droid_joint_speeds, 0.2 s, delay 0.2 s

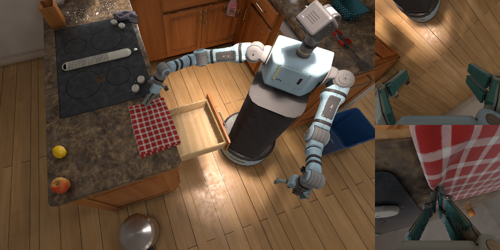R joints 26 67 61 58 -63 22, 447 -675 944, 57 -28 -77, 67 70 24, 3. L joints 66 0 45 0 -112 0, 552 212 917, 0 0 -100, 0 100 0, 120. Torso joints 311. Camera 923 -159 1970, -39 -20 -90, -45 89 0

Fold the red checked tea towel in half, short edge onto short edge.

[0.61, -0.27, 0.29, -0.92, -0.77, -0.08, 1.00, -0.02, 0.00, 0.04, 0.00, -0.02, 0.00, 0.00, 0.000]
